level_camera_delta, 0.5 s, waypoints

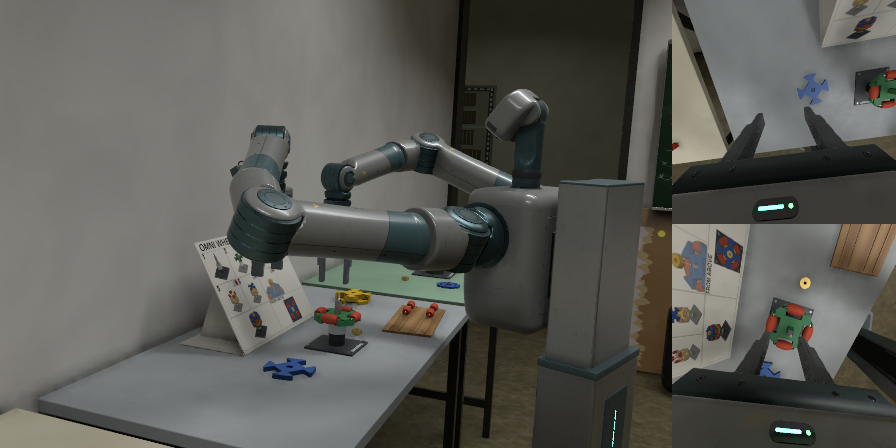R 9 360 1674, 0 100 0, 97 0 -24, 52. L -132 277 1370, 0 100 0, 38 0 92, 75. Base. Camera 540, 1 13 99, 100 -4 0

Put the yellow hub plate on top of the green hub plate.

R525502679500465500500 L500500500500500500500 B500500500
